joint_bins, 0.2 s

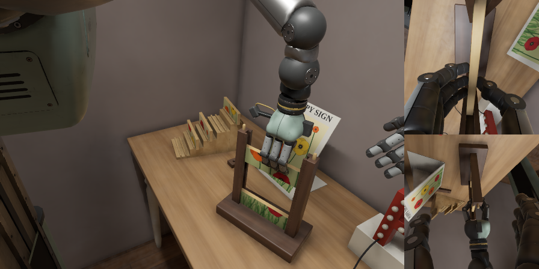R joints 104 13 -142 53 -33 75 -63, 627 -114 1130, -38 48 -79, -78 -62 0, 126, tips 0 -75 145, 23 74 147, 0 74 147, -23 74 147. L joints 97 9 -121 93 -60 5 24, 503 29 1000, 0 0 -100, 86 51 0, 7, tips 0 14 145, 23 -11 146, 0 -11 147, -23 -11 147. Torso joints 908. Base. Camera 173 -411 1399, 24 82 -53, 96 -28 0

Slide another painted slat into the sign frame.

128 128 128 128 128 128 128 255 128 128 128 128 128 128 128 128 128 128 128 128 126 128 127 126 129 127 127 0 128 128 128 128 128 128 128 128 128 128 128 128 128 128 128 128
